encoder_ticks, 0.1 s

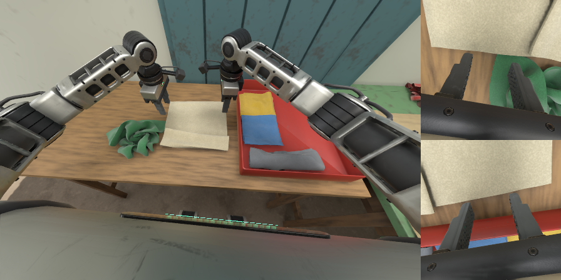R joints 65 7 -63 69 58 -98 -43, 515 -13 886, 3 6 -100, 99 10 3, 45. L joints 55 39 -54 96 60 -101 -49, 483 214 888, 8 1 -100, -99 6 -8, 46. Torso joints 411. Base. Head 5 58. Camera 109 6 1270, 53 5 -85, 9 -100 0
2788,2126,1337,2833,2713,933,1558,45,2672,2494,1438,3140,2733,902,1490,46,411,0,0,2048,2106,2707

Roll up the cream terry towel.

2789,2117,1353,2793,2726,942,1555,45,2677,2471,1466,3055,2776,906,1498,46,411,0,0,2048,2105,2707
